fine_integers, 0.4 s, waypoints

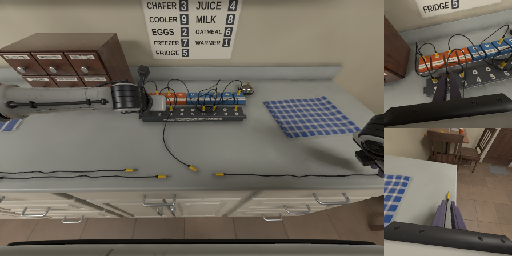R 316 -579 49, 0 -70 -71, -100 1 0, 17. L 591 140 66, 71 -5 -70, -8 -100 0, 8. Base. Head 0 50. Camera 147 0 450, 64 0 -77, 0 -100 0
31556,-57867,4867,17547,-17706,7238,1671,59122,14042,6620,28731,-1159,11979,814,0,0,0,-14,8729

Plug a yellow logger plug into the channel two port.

31583,-57867,4868,17547,-17706,7236,1671,59129,13942,5824,28750,-1171,11908,0,-12,2,-1,-8,8723
